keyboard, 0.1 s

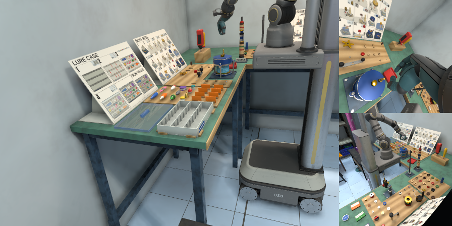R 268 195 1375, 1 100 0, -12 0 99, 6, tips 15 26 90, 15 53 92, 5 36 62. Base. Camera 1223, -5 42 91, 99 11 0

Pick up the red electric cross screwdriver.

> d3 f4 w3 i1 l2 x1
